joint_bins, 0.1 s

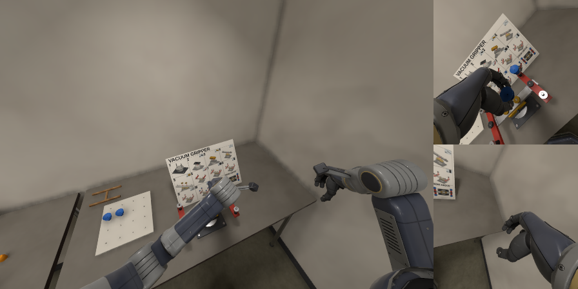R joints 82 51 -54 123 42 -105 27, 393 -392 366, 0 0 -100, 92 -39 0, 44, tips 15 18 124, 24 76 125, 6 76 125, -10 40 66, -22 39 59. L joints -14 35 -40 91 -10 -98 55, 477 -52 237, 0 1 -100, -100 -9 0, 28, tips 15 -24 124, 25 -67 125, 6 -68 125, -10 -43 56, -22 -42 51. Torso joints 777. Base. Camera 120 -8 802, 79 -5 -61, -7 -100 0

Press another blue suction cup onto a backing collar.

128 128 128 128 128 128 128 117 128 128 128 128 128 128 128 128 128 128 128 128 128 128 128 116 134 128 116 128 130 138 36 128 128 128 128 128 128 128 128 128 128 128 128 128 128 128 128 128 128 128
